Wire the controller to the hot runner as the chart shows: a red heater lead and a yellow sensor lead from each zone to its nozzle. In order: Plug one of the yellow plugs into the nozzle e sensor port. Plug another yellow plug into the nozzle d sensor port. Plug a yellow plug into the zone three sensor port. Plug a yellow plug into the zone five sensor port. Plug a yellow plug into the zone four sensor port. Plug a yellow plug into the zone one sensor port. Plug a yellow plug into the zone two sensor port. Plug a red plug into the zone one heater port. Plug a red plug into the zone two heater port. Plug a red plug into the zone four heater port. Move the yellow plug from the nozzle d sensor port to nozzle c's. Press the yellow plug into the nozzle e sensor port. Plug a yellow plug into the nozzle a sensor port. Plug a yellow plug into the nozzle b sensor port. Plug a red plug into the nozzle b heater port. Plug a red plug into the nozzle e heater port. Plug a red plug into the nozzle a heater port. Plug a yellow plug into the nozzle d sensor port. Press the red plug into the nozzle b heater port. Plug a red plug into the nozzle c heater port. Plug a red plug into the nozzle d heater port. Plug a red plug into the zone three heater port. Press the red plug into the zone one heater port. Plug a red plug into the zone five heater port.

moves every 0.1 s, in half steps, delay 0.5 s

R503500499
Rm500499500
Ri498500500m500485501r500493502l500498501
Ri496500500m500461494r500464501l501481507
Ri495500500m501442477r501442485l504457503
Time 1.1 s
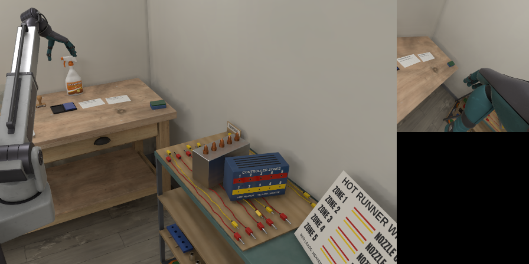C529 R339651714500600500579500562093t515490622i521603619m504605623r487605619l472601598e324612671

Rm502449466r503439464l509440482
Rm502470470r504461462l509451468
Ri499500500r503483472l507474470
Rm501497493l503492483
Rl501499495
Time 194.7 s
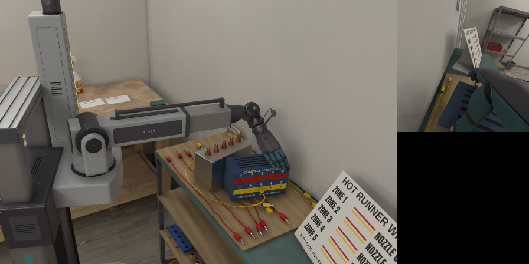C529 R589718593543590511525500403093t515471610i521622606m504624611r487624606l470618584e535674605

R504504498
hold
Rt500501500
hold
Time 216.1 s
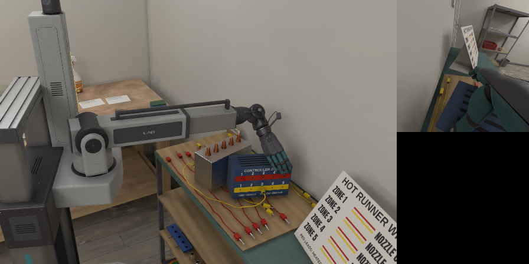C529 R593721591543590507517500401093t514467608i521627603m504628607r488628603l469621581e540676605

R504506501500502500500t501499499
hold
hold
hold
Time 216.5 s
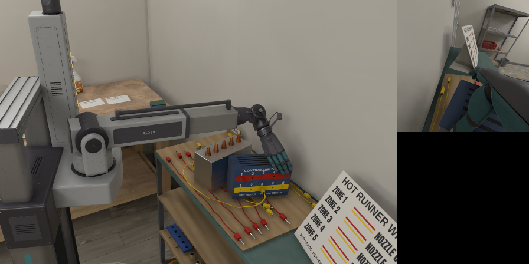C529 R594722592543590507516500401093t514467608i521627603m504628607r488628603l469621581e541677606

hold
Ri500496503m500496503r500496503l501497504
Ri500495504m500495504r500494505l501496505
Ri500495504m500495504l501496505
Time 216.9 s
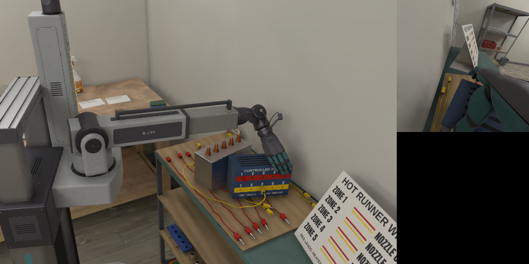C529 R594722593543590507515500401093t515466607i521627603m504628607r488628603l469621581e542677607

Ri500496504m500496504r500495504l501495505
Ri500496504m500496504r500495504l501495505
Ri500495504m500495504r500495504l501500500
Ri500494504m500495504r500495504l500501499
Ri500494504m500494504r500494504
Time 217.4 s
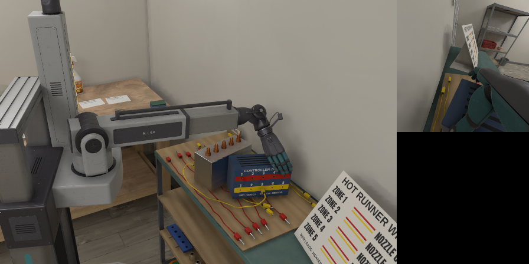C529 R594722593543590507515500401093t515466607i521624605m504625609r488625606l470619584e542677607

R503502499i500495503m500495503r500494504
R503500499i500495503m500494503
R503500499i500495503m500495503r499499500
R503500499i500496503m500496503
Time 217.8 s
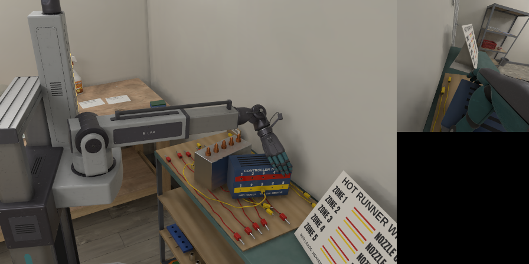C529 R594722592543590507515500401093t515465607i521618610m504620614r488619611l471615588e542677607

R501498498i500496503m500496503
R501498498i500495503m500495503
Ri500499500m500494502r500501500
Rm500494501
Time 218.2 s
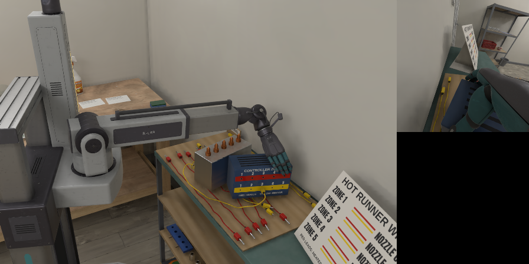C529 R594722592543590507515500401093t515465607i521611614m504613618r488614615l471616587e542677607

Rm500495500
Rt500506504i500492503m500498500r500498501l500499501
Rt500507505i500491504m500498501r500497501
Rt500507505i500491503m500497501
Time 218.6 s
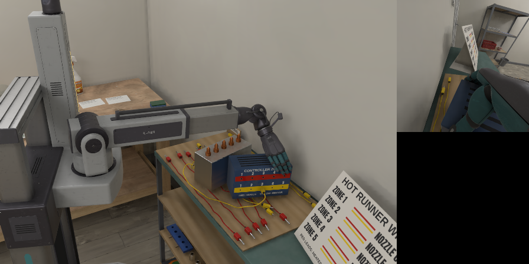C529 R594722592543590506515500401093t515466607i521608617m504607622r487614614l471616587e542677607

Rt500504502m500498500
Rt499502501m500498500r500501500
R502500504
R501498506i500494502
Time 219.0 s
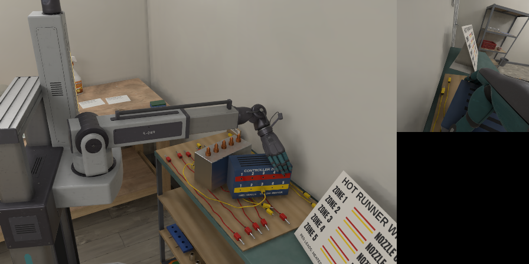C529 R594722592543590506515500401093t515467608i521608617m504604623r487615614l471616587e542677607

R501498506t500503502r500498501
hold
Ri500493503m500497501
Rt501503502i500492503m500496501
Ri500491503
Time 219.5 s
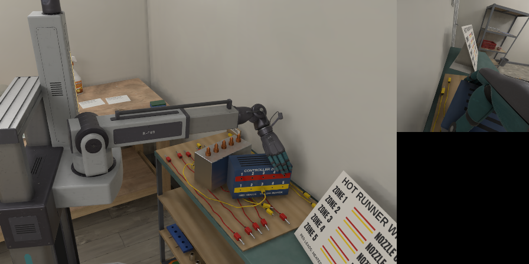C529 R594721592543590506515500401093t515470610i521605618m504603623r487613615l471615588e542677607

Rt500504503i500490503m500495501r500498501
R501500506
Rt500503502
hold
hold
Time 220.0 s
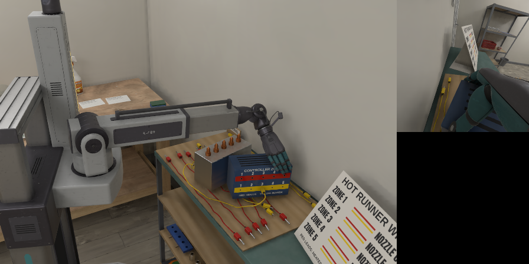C529 R594721592543590507515500401093t515472611i521605618m504604623r487612616l471615588e542676607

hold
R502500501t500501500i500496501m500498500
R502498497t500500501i500501500m500501500r500501500
Rt500500499
Rt500499499r500501499l500501499
Rt500505503i500495502m500498500r501495502l500499501
Rt500520510i499486504m501493501r501493503l501496504
Rt501535514i499477505m501487501l501492507
Rt502540511i499474504m500485501r500494502l500490508
